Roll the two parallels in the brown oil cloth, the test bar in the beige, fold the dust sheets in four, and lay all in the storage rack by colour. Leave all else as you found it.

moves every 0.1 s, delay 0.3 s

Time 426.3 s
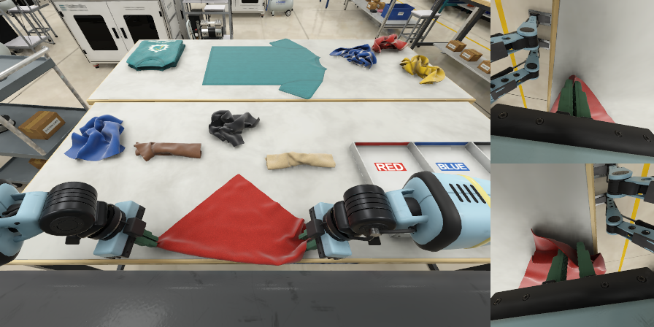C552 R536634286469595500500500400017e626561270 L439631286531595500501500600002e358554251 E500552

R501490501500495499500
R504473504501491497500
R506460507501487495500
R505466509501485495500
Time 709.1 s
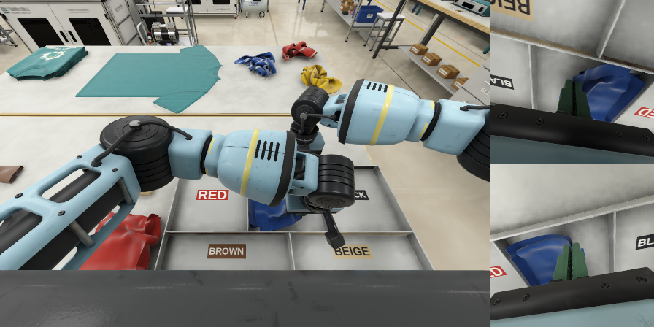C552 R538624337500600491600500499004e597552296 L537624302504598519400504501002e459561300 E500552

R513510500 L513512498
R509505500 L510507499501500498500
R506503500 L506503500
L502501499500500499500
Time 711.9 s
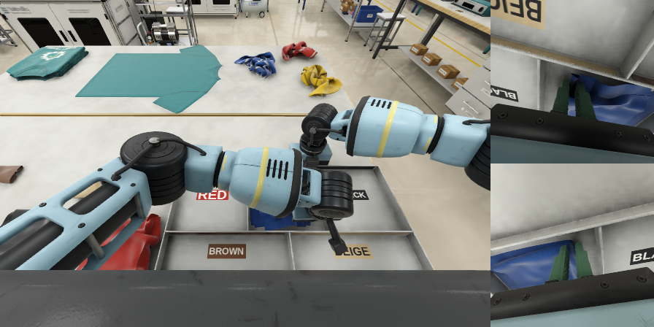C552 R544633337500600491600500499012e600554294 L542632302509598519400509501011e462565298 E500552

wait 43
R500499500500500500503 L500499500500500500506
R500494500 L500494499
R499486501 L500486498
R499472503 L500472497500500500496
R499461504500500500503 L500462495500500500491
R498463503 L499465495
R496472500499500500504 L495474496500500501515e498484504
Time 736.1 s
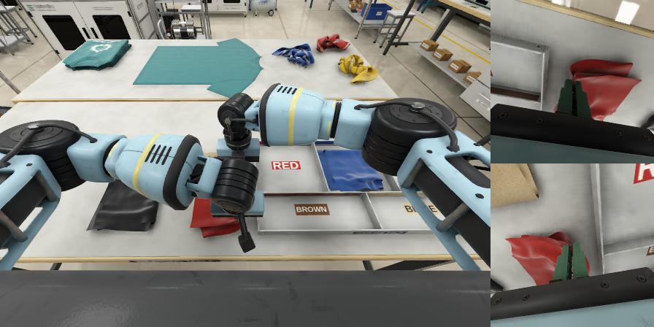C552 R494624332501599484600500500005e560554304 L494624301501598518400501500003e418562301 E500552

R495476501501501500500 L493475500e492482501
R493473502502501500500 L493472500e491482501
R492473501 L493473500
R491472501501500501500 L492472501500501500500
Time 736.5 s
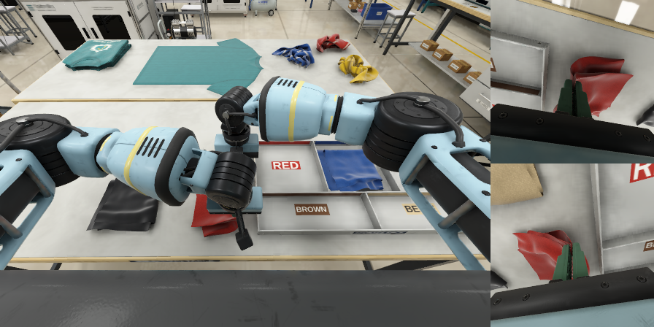C552 R492617332500599485600500500005e559550304 L492616301501598518400501500003e416557302 E500552

R491472501 L491472502
R490473502501500500500 L489473502500500500500
R490473502 L489474503
R490474502501500500500 L489475503501500500500
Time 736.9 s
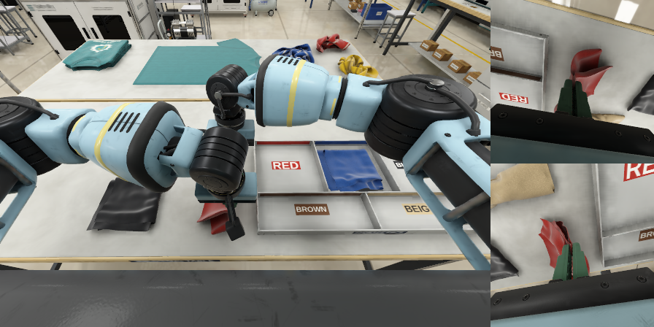C552 R489605332500599486600500500005e557544304 L489604301501598518400501501003e412550301 E500552

R491474502 L491475503
R491474502501500500500 L493473502
R492474502 L495472501e496480498
R494474502 L496471501
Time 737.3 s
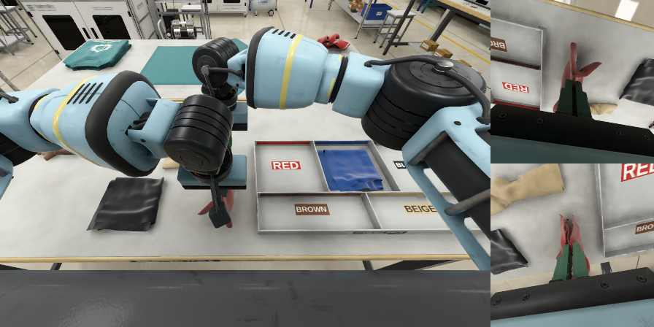C552 R485594333500599487600500500005e553538304 L484593303501598519400501501003e407544300 E500552

R497474503 L497472501
R498479503 L498479501
R499486502 L499486501
R499494501 L500493500
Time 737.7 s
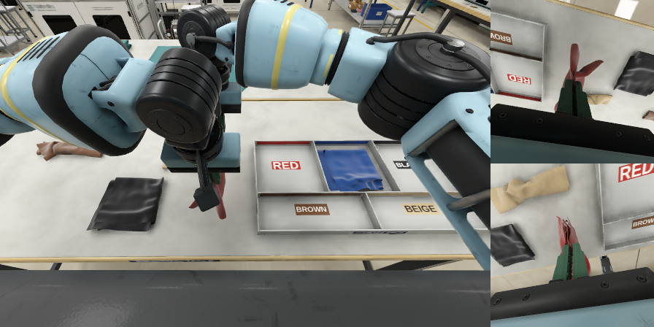C552 R482582334500599488600500500005e549532303 L482580303501598519400501501003e405536299 E500552

hold
L500500500
hold
hold
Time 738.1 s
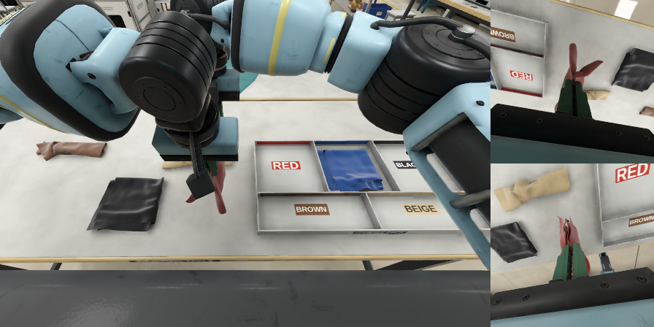C552 R482578334500599488600500500005e548530302 L482577304501598519400501501003e406534299 E500552

hold
hold
hold
hold
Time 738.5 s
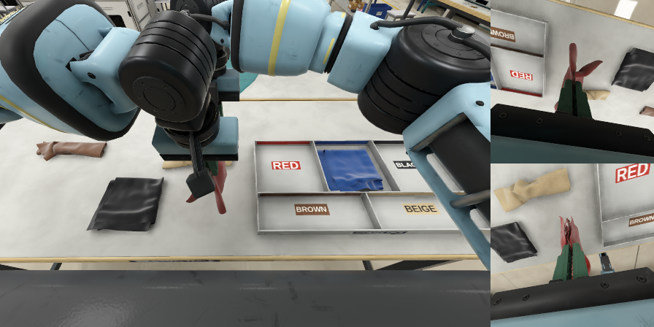C552 R482578334500599488600500500005e548530302 L482577304501598519400501501003e405534299 E500552

hold
hold
B501499500
B509497500
B523493500
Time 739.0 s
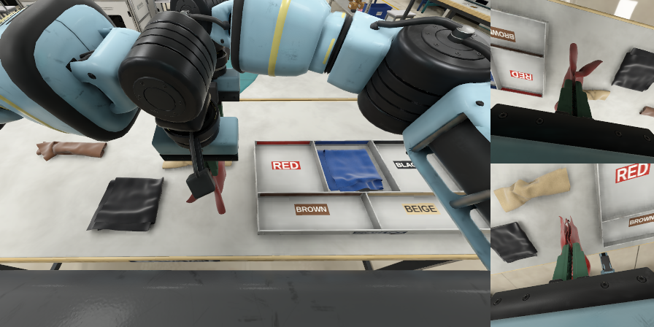C552 R482578334500599488600500500005e548530302 L482577304501598519400501501003e405534299 E500552

R501501504 B537488501
B547485501
B549485501
B545486500
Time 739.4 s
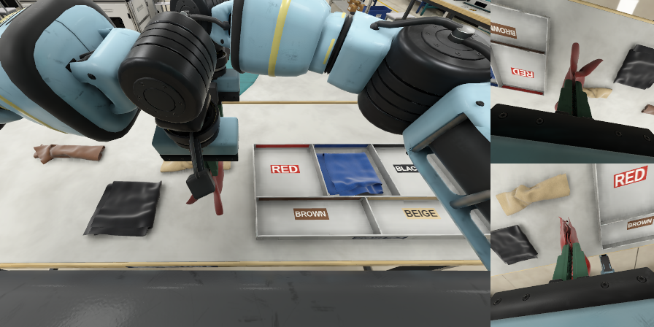C552 R482578335500599489600500500005e549530304 L482576304501598520400501501003e406534300 E500552

B534489500
B519494501
hold
hold
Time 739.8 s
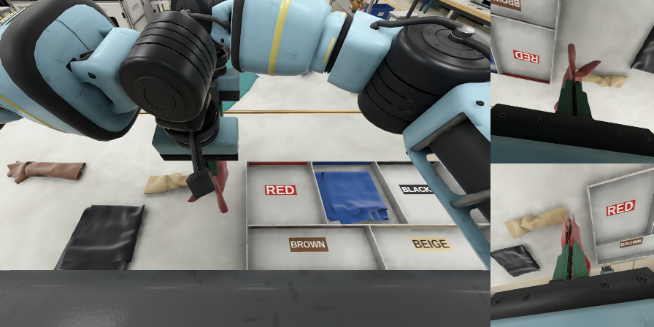C552 R482578334500599488600500500005e548530301 L482577303501598518400501501003e405534298 E500552

hold
hold
hold
hold
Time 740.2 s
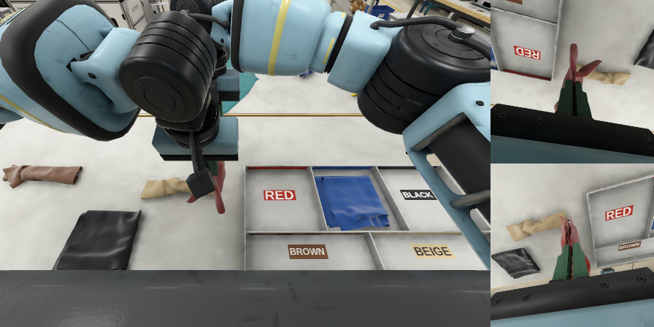C552 R482578334500599488600500500005e549530303 L482577304501598519400501501003e406534300 E500552

hold
hold
R500500500 L500500500
hold
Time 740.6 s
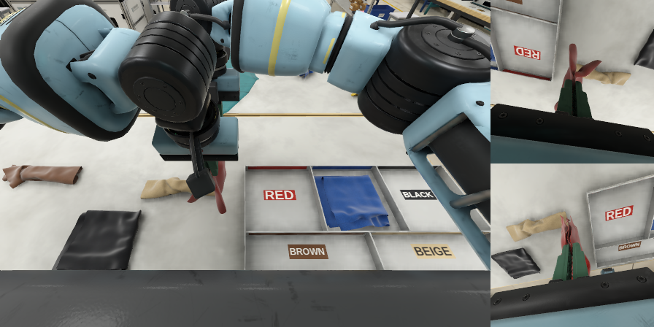C552 R482578334500599488600500500005e548530302 L482577304501598519400501501003e405534299 E500552

hold
hold
hold
hold
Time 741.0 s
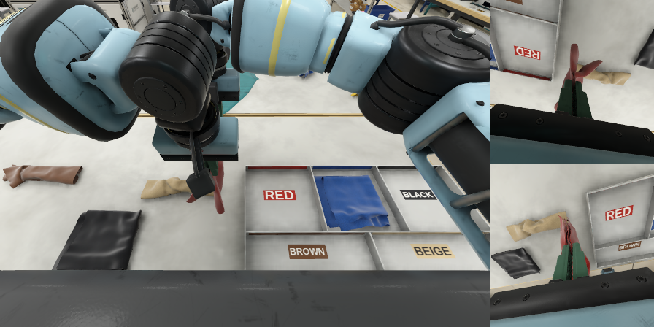C552 R482578334500599488600500500005e548530302 L482577304501598519400501501003e405534299 E500552

hold
hold
hold
hold
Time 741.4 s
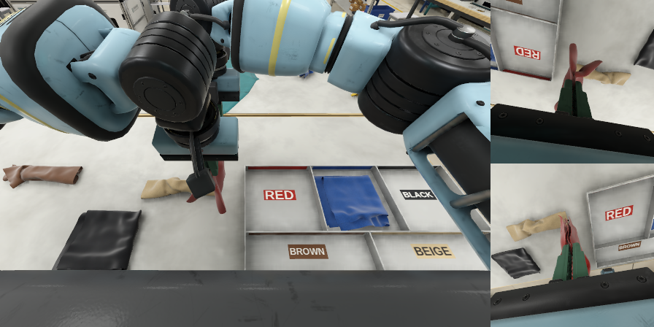C552 R482578334500599488600500500005e548530302 L482577304501598519400501501003e405534299 E500552

hold
hold
hold
hold
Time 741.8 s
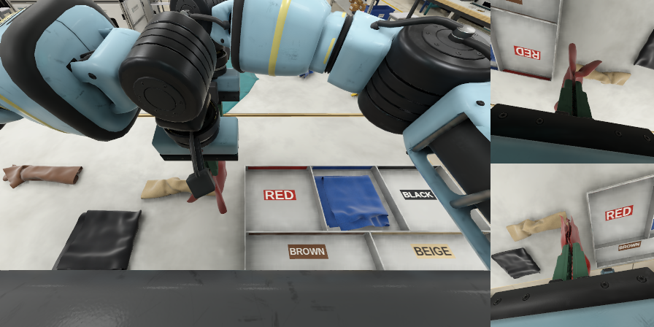C552 R482578334500599488600500500005e548530302 L482577304501598519400501501003e405534299 E500552

hold
hold
hold
hold
hold
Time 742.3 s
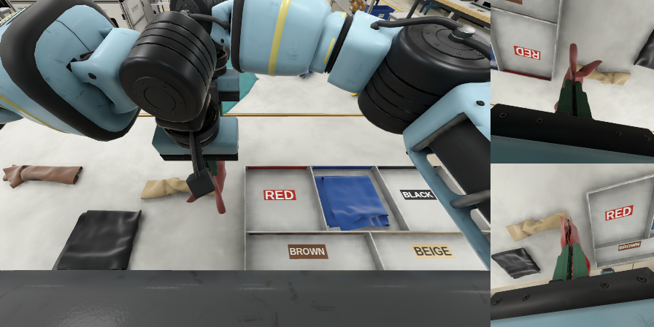C552 R482578334500599488600500500005e548530302 L482577304501598519400501501003e405534299 E500552

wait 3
R502503503 L501504502
R504507506 L503510505
R506514508501500500500 L505518506
R507520507 L506523506501499501500
R508526503501500500500 L506527504
R509526501 L507527502
R512520500 L512521500
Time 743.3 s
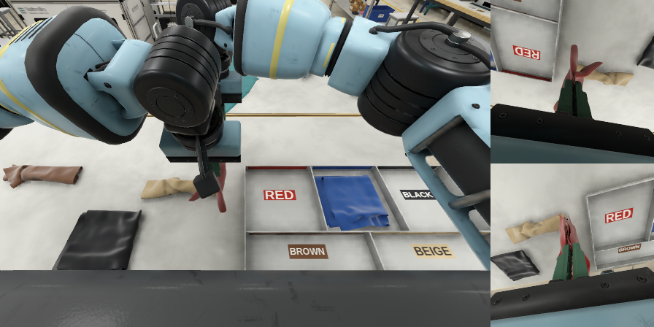C552 R484582337500599489600500500005e550533303 L483582306501598519400501501003e407538300 E500552

R518512501 L519513500
R526506501 L527508500
R532505500 L531506499
R532506500 L531506500e530501506
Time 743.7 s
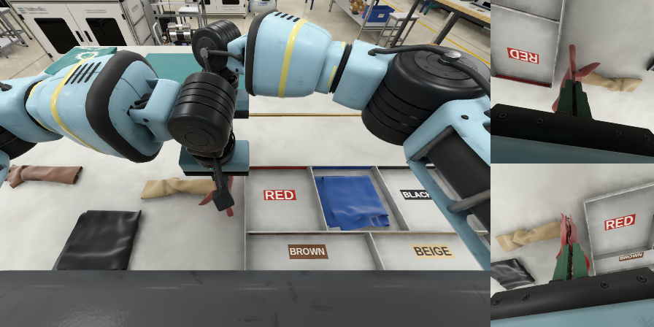C552 R488592337500599489600500500005e557537304 L488592307500598520400500500003e413543302 E500552

R529508499 L530508500e528501504
R527511499 L528510500
R527513499 L526511499
R526515499 L526513499
